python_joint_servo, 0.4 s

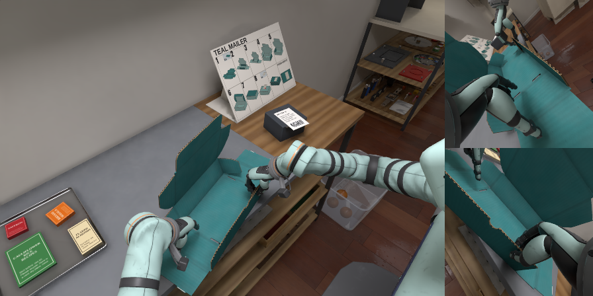R joints 44 35 -35 120 68 -115 83, 475 -105 905, -2 -1 -100, 97 25 -2, 3, tips 13 32 103, 17 49 104, 3 47 104. L joints 48 48 -34 101 103 -84 -2, 498 140 895, 1 1 -100, -31 95 1, 61, tips 13 10 103, 13 -89 104, 5 -36 63. Torso joints 234. Base. Camera 170 332 1575, 52 -51 -68, -70 -72 0
right.servo_j([0.774, 0.617, -0.607, 2.101, 1.187, -2.004, 1.440])
right.gripper.move(0.003)
right.move_thumb(0.013, 0.032, 0.103)
right.move_index(0.017, 0.049, 0.104)
right.move_middle(0.003, 0.047, 0.104)
left.servo_j([0.843, 0.835, -0.591, 1.762, 1.791, -1.472, -0.033])
left.gripper.move(0.061)
left.move_thumb(0.013, 0.010, 0.103)
left.move_index(0.013, -0.089, 0.104)
left.move_middle(0.005, -0.036, 0.063)
torso.move(0.234)
base.move(0.000, 0.000, 0.000)

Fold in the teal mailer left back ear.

right.servo_j([0.769, 0.615, -0.611, 2.095, 1.178, -1.998, 1.436])
right.gripper.move(0.000)
right.move_thumb(0.014, 0.056, 0.092)
right.move_index(0.017, 0.039, 0.100)
right.move_middle(0.004, 0.034, 0.098)
left.servo_j([0.787, 0.927, -0.517, 1.701, 1.940, -1.507, -0.209])
left.gripper.move(0.060)
left.move_middle(0.005, -0.037, 0.062)
